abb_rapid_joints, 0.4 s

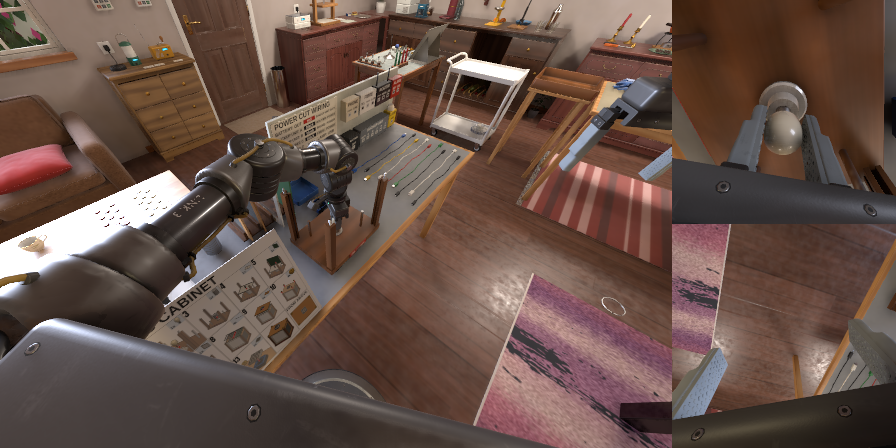R joints 143 33 -132 89 -84 42 132, 520 -361 1232, 0 0 -100, 0 100 0, 110. L joints 83 2 -110 44 -71 9 79, 639 125 836, 0 0 -100, 84 55 0, 31. Torso joints 763. Base. Head 12 50. Camera 126 16 1454, 63 13 -77, 21 -98 0
T_ROB_R: MoveAbsJ [142.5,33.1,-132.4,89.3,-83.7,41.8,132.0], vmax, fine, tool0;
T_ROB_R: g_MoveTo 110.0;
T_ROB_L: MoveAbsJ [83.1,1.6,-110.2,44.5,-70.6,9.1,78.9], vmax, fine, tool0;
T_ROB_L: g_MoveTo 31.1;
Set_torso [762.9];
Set_base [0.0,0.0,0.0];
Set_head [11.9,50.1];

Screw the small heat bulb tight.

T_ROB_R: MoveAbsJ [142.5,33.1,-132.5,89.1,-83.7,41.8,131.9], vmax, fine, tool0;
T_ROB_L: MoveAbsJ [87.4,0.7,-123.6,49.7,-61.3,18.7,37.0], vmax, fine, tool0;
T_ROB_L: g_MoveTo 24.4;
Set_base [-0.2,0.0,0.0];
